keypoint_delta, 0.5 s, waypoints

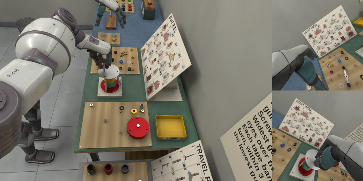R -104 568 591, 10 100 -1, 99 -10 -5, 0, tips 21 45 154, 24 70 156, 9 55 82. L -102 540 901, -1 100 0, -100 -1 -6, 119, tips 21 14 152, 30 -130 154, 6 -130 154. Base. Camera 728, 6 78 62, 100 -8 0

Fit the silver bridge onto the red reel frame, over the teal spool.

R499511499500501502500501502t501507498i501493498m500499500 L500500500 B500500500
